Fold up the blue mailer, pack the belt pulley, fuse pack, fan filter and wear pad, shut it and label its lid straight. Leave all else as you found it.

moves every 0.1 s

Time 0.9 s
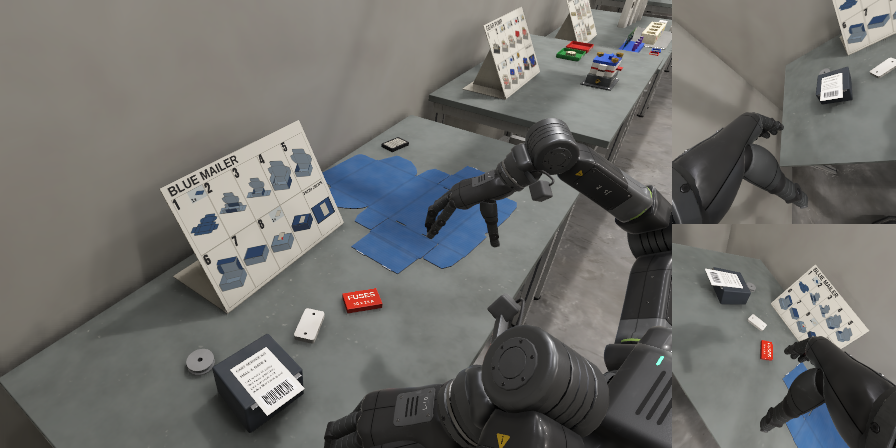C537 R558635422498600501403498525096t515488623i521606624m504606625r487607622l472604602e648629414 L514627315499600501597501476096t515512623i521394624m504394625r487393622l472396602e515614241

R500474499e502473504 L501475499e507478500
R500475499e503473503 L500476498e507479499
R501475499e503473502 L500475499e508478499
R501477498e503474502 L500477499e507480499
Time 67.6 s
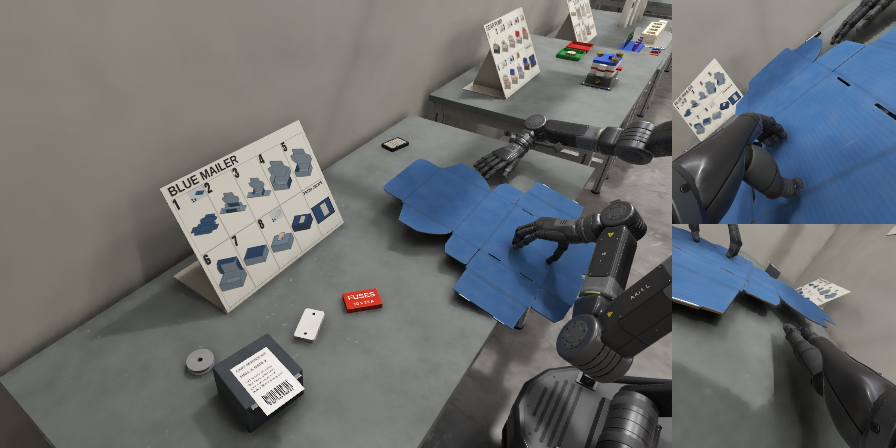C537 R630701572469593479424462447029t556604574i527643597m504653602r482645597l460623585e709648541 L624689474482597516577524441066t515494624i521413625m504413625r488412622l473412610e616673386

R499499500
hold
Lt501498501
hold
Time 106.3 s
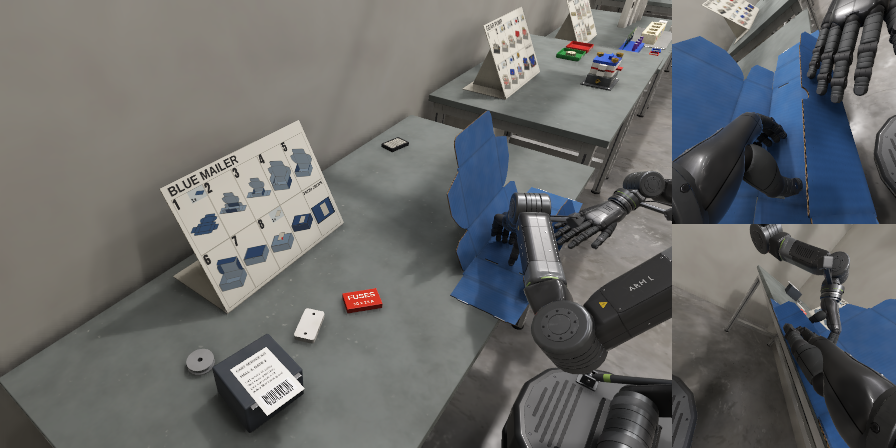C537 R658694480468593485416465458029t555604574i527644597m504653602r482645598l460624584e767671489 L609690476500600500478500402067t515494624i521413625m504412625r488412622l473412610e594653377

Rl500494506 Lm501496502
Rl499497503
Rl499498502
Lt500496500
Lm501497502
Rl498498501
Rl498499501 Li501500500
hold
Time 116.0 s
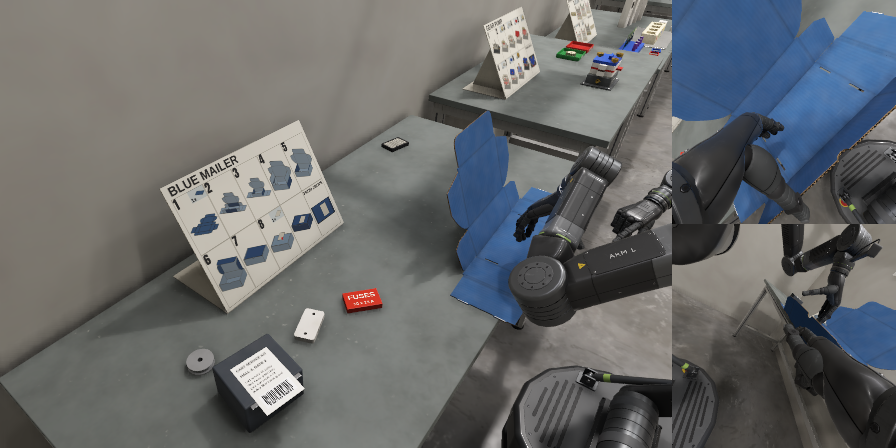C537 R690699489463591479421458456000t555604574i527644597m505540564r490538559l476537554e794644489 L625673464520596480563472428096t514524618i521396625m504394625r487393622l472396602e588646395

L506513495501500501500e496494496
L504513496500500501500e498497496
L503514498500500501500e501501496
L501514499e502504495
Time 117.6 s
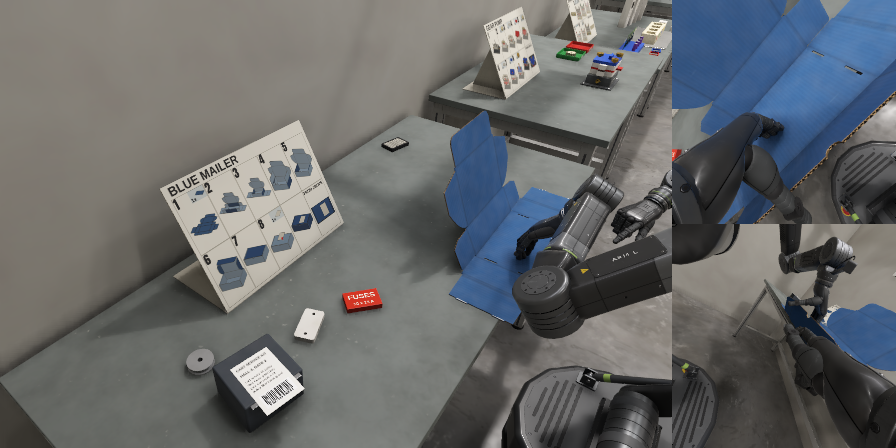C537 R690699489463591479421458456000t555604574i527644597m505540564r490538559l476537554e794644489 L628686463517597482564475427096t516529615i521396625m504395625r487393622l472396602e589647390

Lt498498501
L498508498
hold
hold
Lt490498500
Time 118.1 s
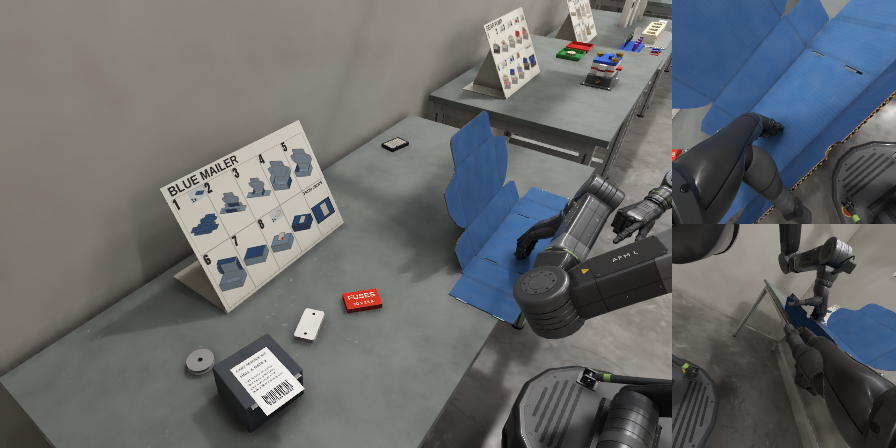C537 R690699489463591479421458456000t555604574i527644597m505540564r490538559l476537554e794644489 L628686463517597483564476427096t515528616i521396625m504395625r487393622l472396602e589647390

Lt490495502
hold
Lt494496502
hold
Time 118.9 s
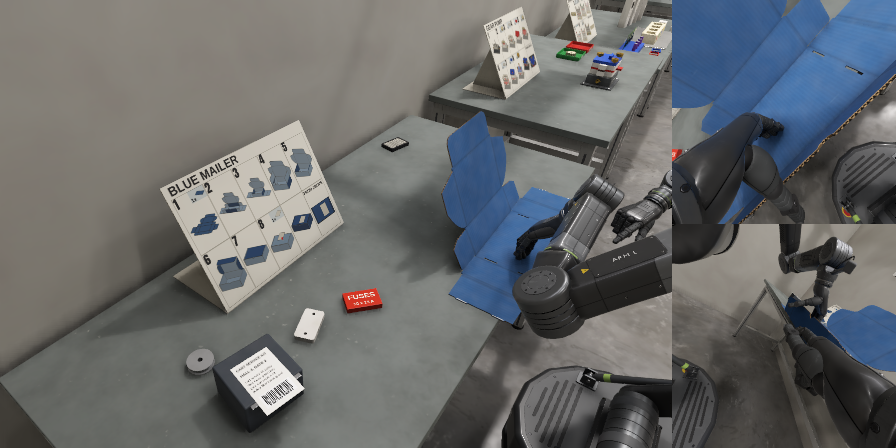C537 R690699489463591479421458456000t556604574i527644597m505540564r490538559l476537554e794644489 L628686463517597483564476427096t507524617i521396625m504396625r487393622l472396602e589647390

Lt495497500
Lt494495501
Lt494496500
Lt493496500
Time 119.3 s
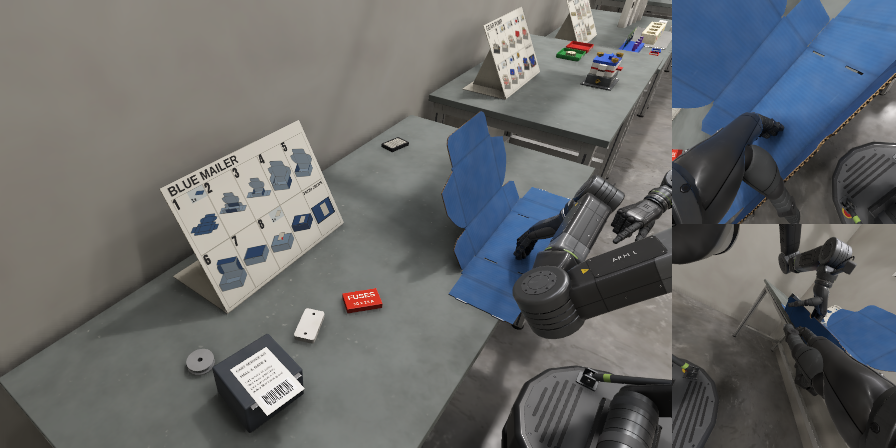C537 R690699489463591479421458456000t556604574i527644597m505540564r490538559l476537554e794644489 L628686463516597483564476427096t501522616i521396625m504396625r487393622l472396602e589647390

R499499502
R500499506500501499500
R500498511
R500498514501502499500
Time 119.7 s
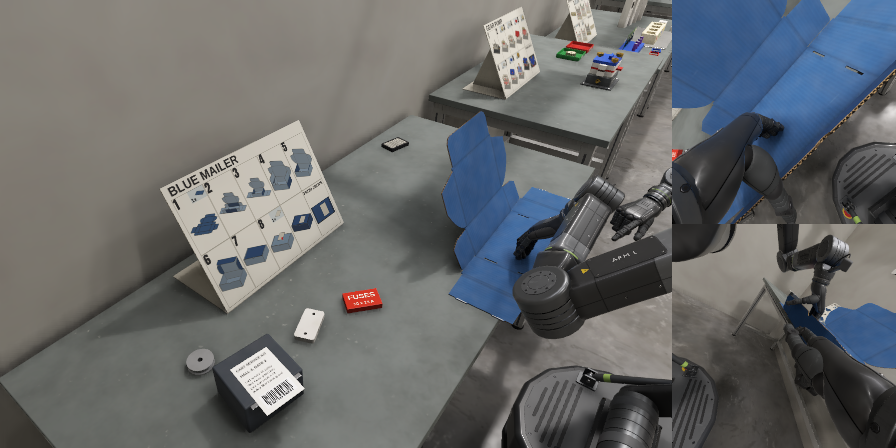C537 R690699492464591480420458457000t555604574i527644597m505540564r490538559l476537554e794644490 L628686463516597483564477427096t497521616i521396625m504396625r487393622l472396602e589647390

R499497516501502499500
R499497517
R497496517500502499500
R496497517501502498500
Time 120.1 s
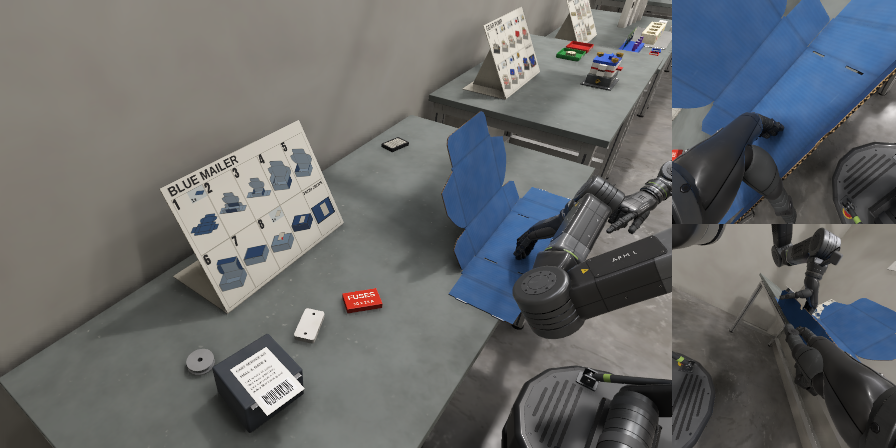C537 R690697499464591481418459459000t555604574i527644597m505540564r490538559l476537554e794644493 L628686463516597483564477427096t497521616i521396625m504396625r487393622l472396602e589647390

R495496515501502498500
R495496515501502499500
R494496514501502499500
R493496513501502499500
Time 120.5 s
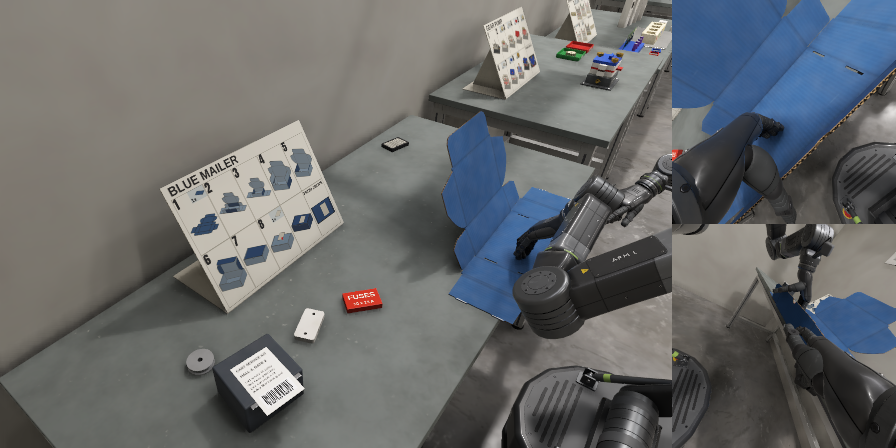C537 R689696505465592483417462461000t555604574i527644597m505540564r490538559l476537554e793644496 L628686463516597483564477427096t497521616i521396625m504396625r487393622l472396602e589647390

R491497513
R490498513500501499500 Lt497498500
R488497513 Lt495497500
R487496512 Lt494497499
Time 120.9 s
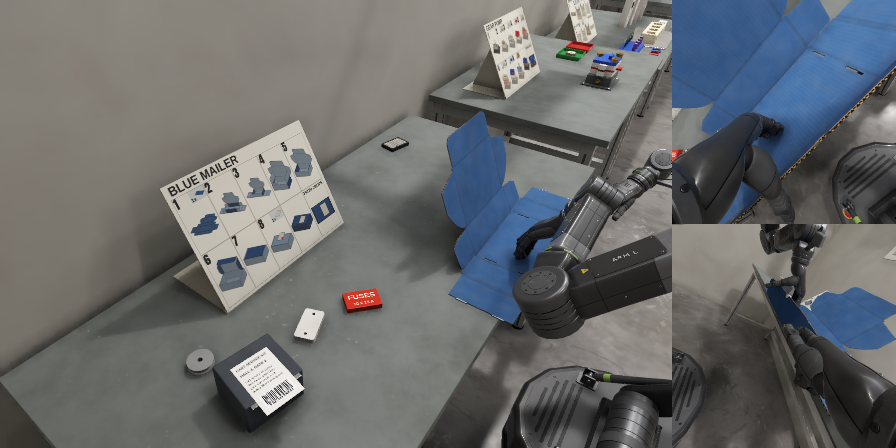C537 R685695510466593484416462461000t556604574i527644597m505540564r490538559l476537554e790645501 L628686463516597483564477427096t495520616i521396625m504396625r487393622l472396602e589647390

R487494511501500499500 Lt495497499
R487493510501500498500 Lt498498500
R488492509501500498500 Lt500497500
R490494508
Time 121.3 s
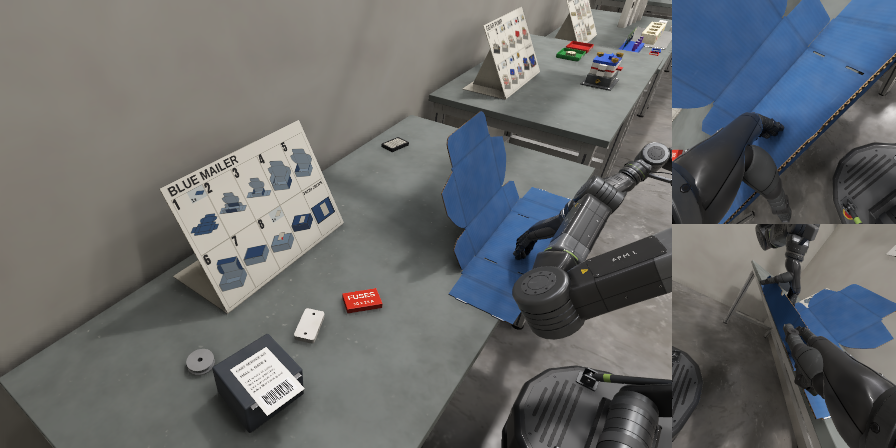C537 R681693514468594485415465461000t556604574i528642598m505540564r490538559l476537554e787646508 L627687463516597483564477427096t492517615i521396625m504397625r487393622l472396602e589647390

R493496505501501499500
R499500500500500500500 L499500500500500500500
hold
hold
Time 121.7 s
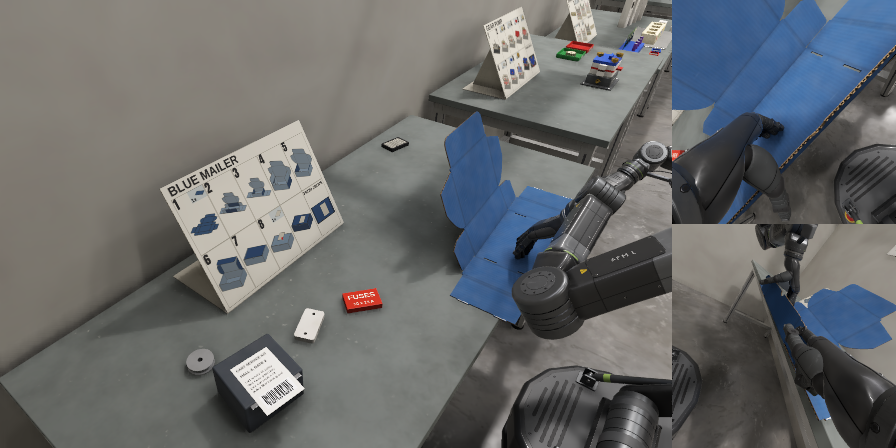C537 R680693515468594485415465460000t555604574i527643597m505540564r490538559l476537554e786646509 L627686463515598484565478427096t492516615i521396625m504394625r487393622l472396602e589648390

R499499499
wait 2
L499502499
L499503499
L499505499
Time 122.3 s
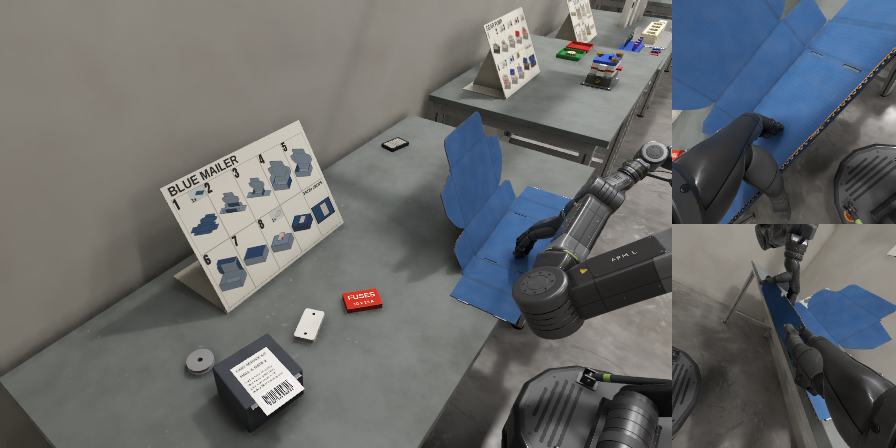C537 R680693514468594485415465460000t555604574i527643597m505540564r490538559l476537554e787646509 L627686463515598484565478427096t492516615i521396625m504394625r487393622l472396602e589648390

L499506499
L500507499
L500508499
R498500501 L500508498
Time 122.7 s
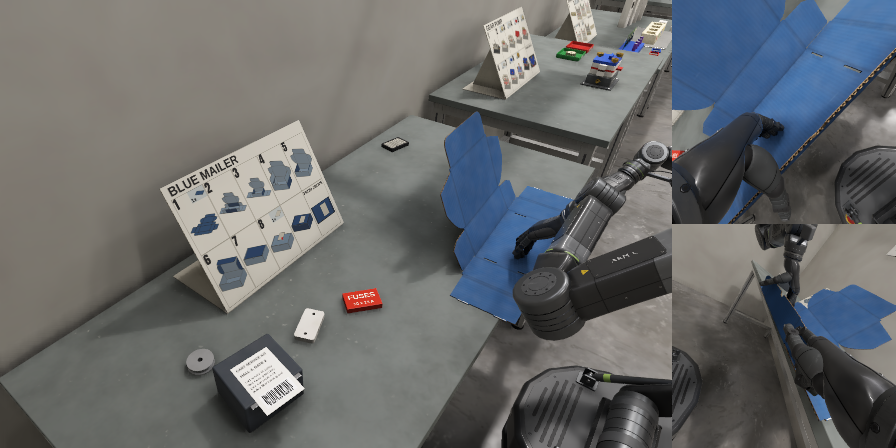C537 R681693514468593485415465460000t555604574i527643597m505540564r490538559l476537554e786646509 L627687464514598485565480427096t492516615i521396625m504396625r487393622l472396602e589648390

R497499502 L500509498t500499500
R496499504500499499500
R495498505 Lt500498501
R494498506
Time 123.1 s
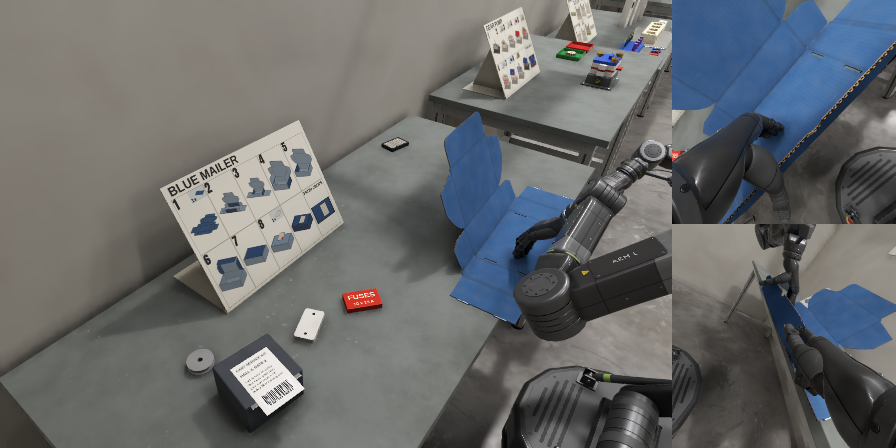C537 R680692515469594485415465460000t555604574i528643597m505540564r490538559l476537554e785646510 L627687464513598486565481426096t492516615i521396625m504396624r487393622l472396602e590648390

R494498505500499500500 Lt500498501
R495499505
R496499504
R497499503
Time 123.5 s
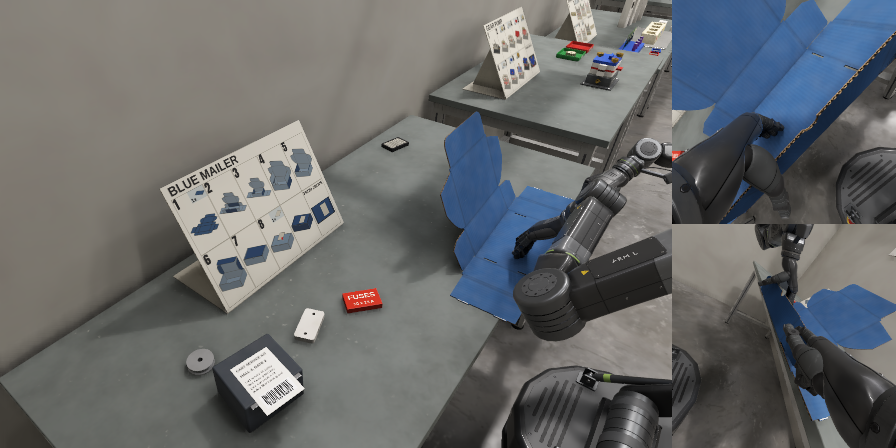C537 R678692517469594484416465458000t555604574i529643597m505540564r490538559l476537554e784646512 L627687464513598486565481426096t492514616i521396625m504397624r487393622l472396602e590648390

R497499501
hold
hold
Lt504500501
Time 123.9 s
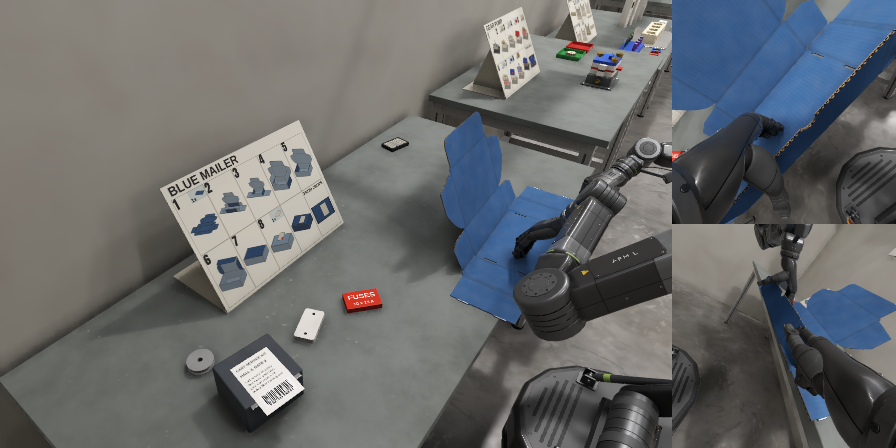C537 R678692518468594484416465458000t556603574i528643597m505540564r490538559l476537554e784646513 L627687464513598486565481426096t492514616i521396625m504397624r487393622l472396602e590648390

Lt522492508
R498500500500500499500 Lt521481509
Lt516483507
Lt509484502
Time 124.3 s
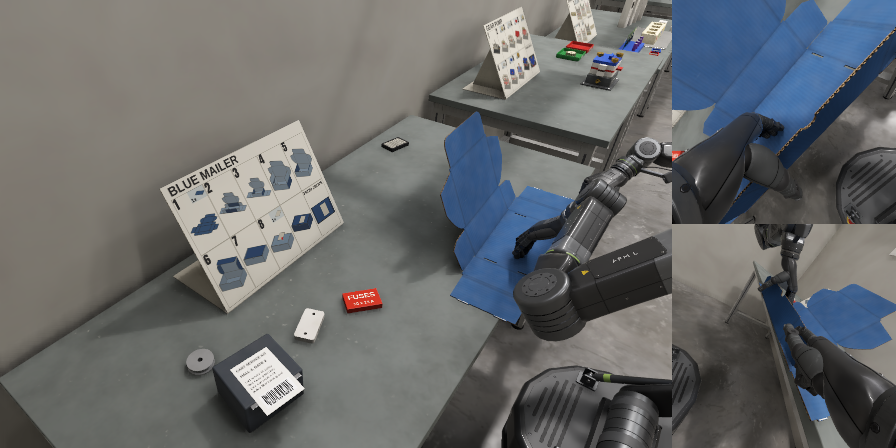C537 R678692517469594484416465458000t555604574i528643597m505540564r490538559l476537554e783646513 L627687464513598486565481426088t512499624i521396625m504397624r487393622l472396602e590648390

Lt507488500
hold
hold
hold
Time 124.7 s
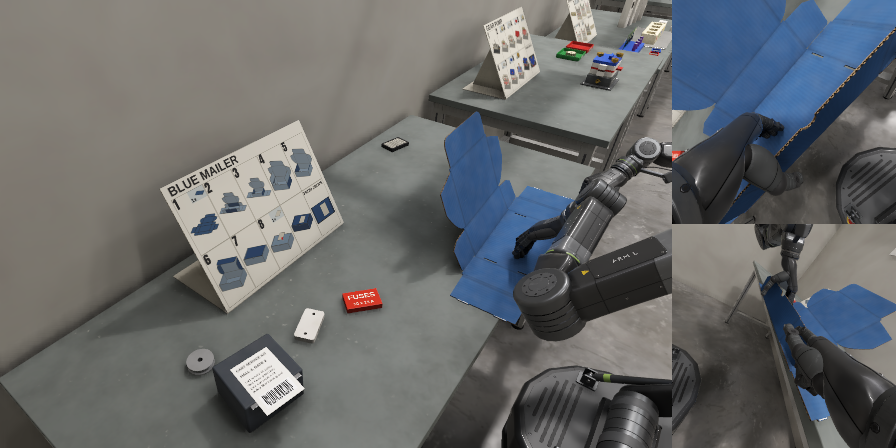C537 R678692517469594484416465458000t555604574i528643597m505540564r490538559l476537554e783646513 L627687464513598486565481426077t519488625i521396625m504397624r487393622l472396602e590648390

hold
R500500505
R500500509500498499500
R499501514501497498500
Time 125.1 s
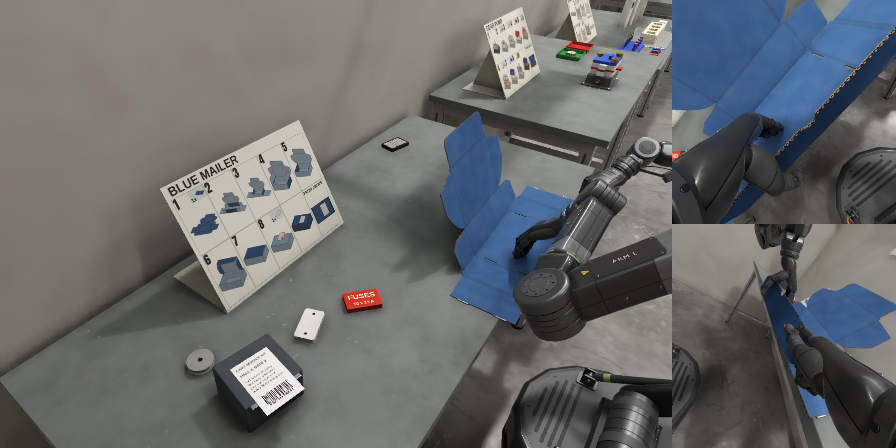C537 R678692519469594484416465457000t555604574i529643597m505540564r490538559l476537554e783646514 L627687464513598486565481426076t519487624i521396625m504396624r487393622l472396602e590648390

R497501516501495498500
R493501518501495498500
R488500517501494498500
R484500516500493498500
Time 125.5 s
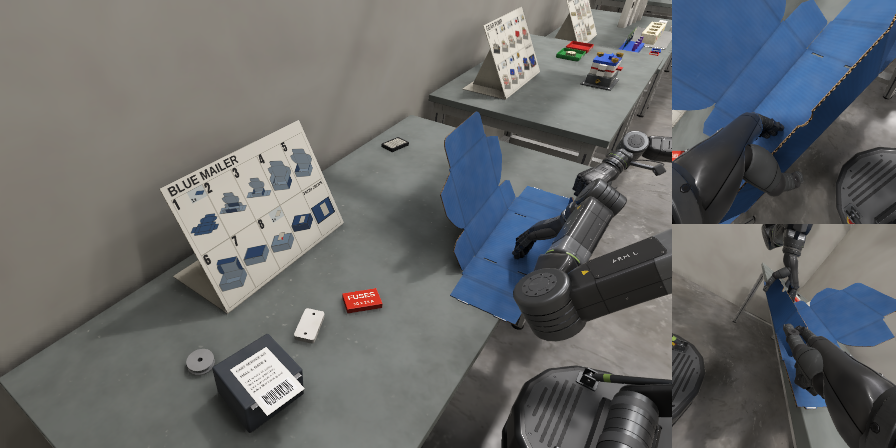C537 R677693525472595483419468450000t555604574i529643597m505540564r490538559l476537554e778647520 L627687464513598486565481426076t519488624i521396625m504396624r487393622l472396602e590648390

R482499514500492499500
R480500511500493499500
R478500506500493500500
R478500503500493500500
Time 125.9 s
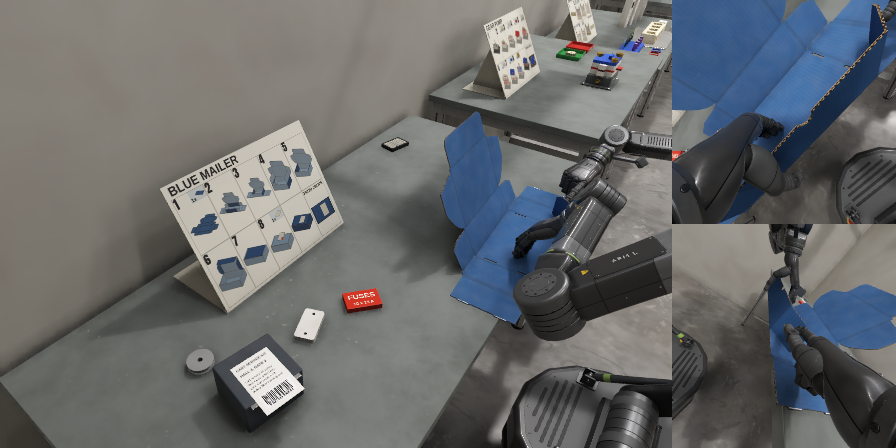C537 R670693530475595481425468442000t556603574i529643597m505540564r490538559l476537554e768650527 L627687464513598486565481426076t519488624i521396625m504397624r487393622l472396602e590648390

R479500501500493500500
R479499499500493499500
R479499497500493499500
R480499494500493500500
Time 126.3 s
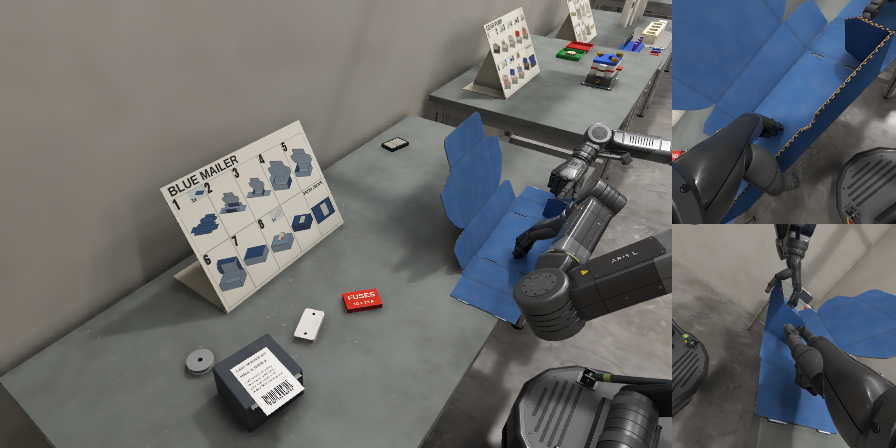C537 R662692530477595478432468434000t555604574i527643597m505540564r490538559l476537554e757654530 L627687464513598486565481426076t519488624i521396625m504397624r487393622l472396602e590648390

R482500492500493500500
R485500490500494500500
R486500490501494499500
R487500488500495500500
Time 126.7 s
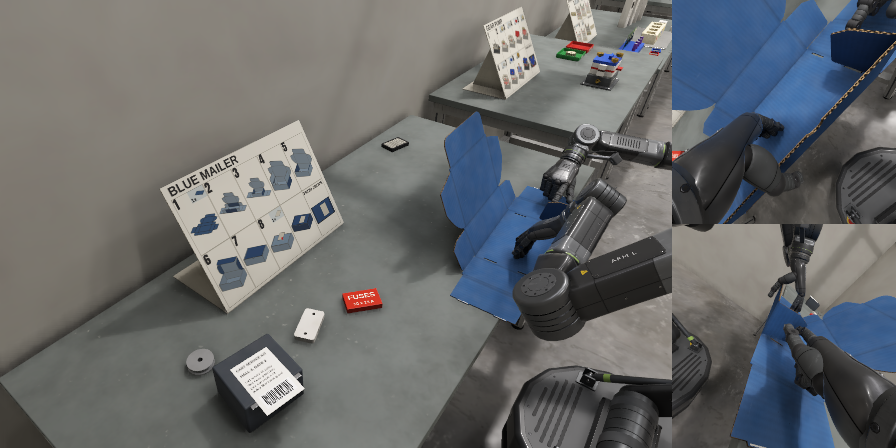C537 R656693526480595476438469428000t555604574i527643597m505540564r490538559l476537554e749657531 L627687464513598486565481426076t519488624i521396625m504397624r487393622l472396602e590648390

R489499488500496500500
R492500489500497500500
R494499492
R496500495
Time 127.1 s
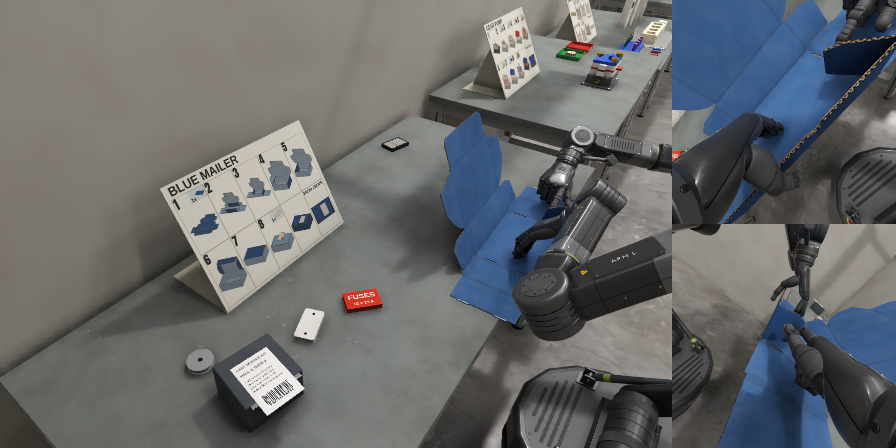C537 R653693522481595475442468425000t555604574i527643597m505540564r490538559l476537554e746658531 L627687464513598486565481426076t519488624i521396625m504397624r487393622l472396602e590648390

Lt500501500
Lt500501501
Lt500499501
Lt500497501
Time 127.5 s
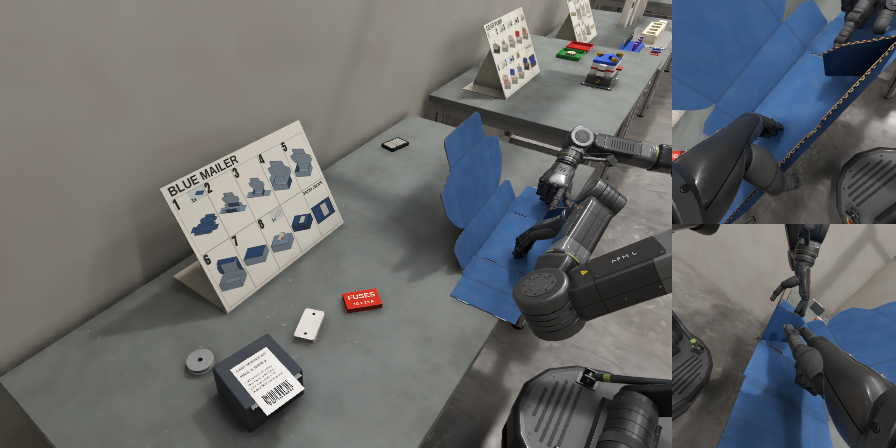C537 R652693521480595475441468425000t555604574i527643597m505540564r490538559l476537554e746658531 L627687464513598486565481426078t519489625i521396625m504397624r487393622l472396602e590648390

hold
hold
Lt500500498
R500499502 Lt500501497
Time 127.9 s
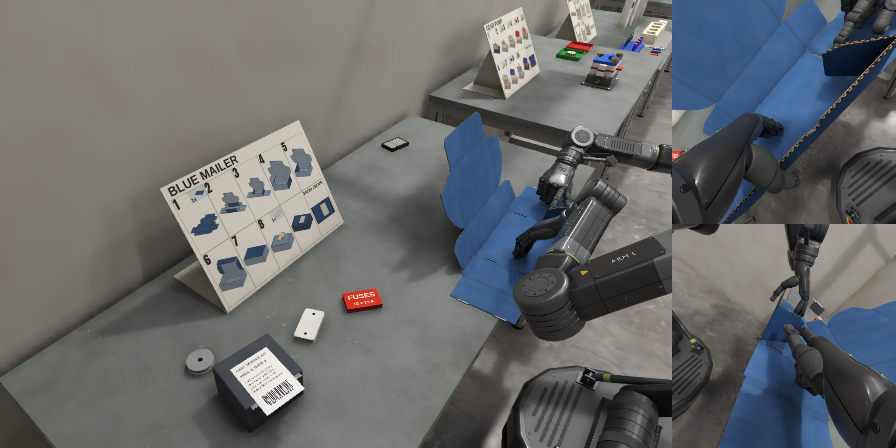C537 R652693521480595475441468425000t556603574i526643597m505540564r490538559l476537554e746658531 L627687464513598486565481426076t519487625i521396625m504396624r487393622l472396602e590648390

R501499508 Lt500502497
R502499515
R503499522500499500500 Lt500502500
R503499526 Lt500500502
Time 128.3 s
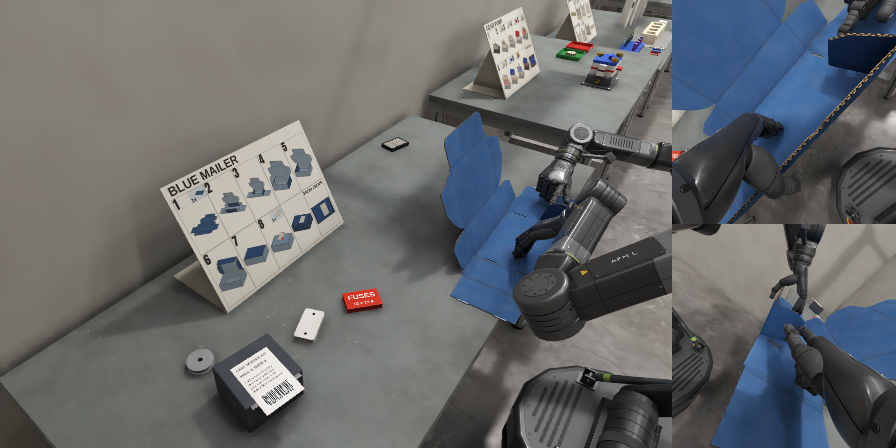C537 R654692527480595475442468425000t555604574i527643597m505540564r490538559l476537554e745657533 L627687464513598486565481426078t519489622i521396625m504397624r487393622l472396602e590648390

R502499527 Lt500499504
R501499527501500499500 Lt499497504
R500499527 Lt500494503
R498500528 Lt500492501
